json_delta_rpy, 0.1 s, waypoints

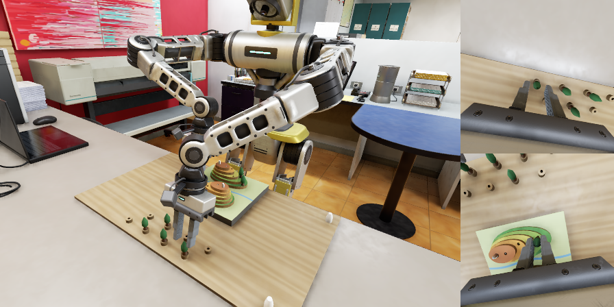R 380 -41 97, 20 0 -98, 0 -100 0, 15. L 576 93 69, 20 0 -98, 0 -100 0, 31. Base. Camera 894 417 496, -76 -50 -43, -56 82 4

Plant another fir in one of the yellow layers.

{"right": {"position": {"x": 0.1, "y": -0.1, "z": -9.8}, "rotation": {"roll": -0.5, "pitch": -0.1, "yaw": 0.1}, "grip": 0.07}, "left": {"position": {"x": -0.3, "y": -0.4, "z": -23.5}, "rotation": {"roll": 0.1, "pitch": -0.4, "yaw": -0.4}}, "base": {"forward": 0.2, "left": -0.1, "turn_left": 0.0}}
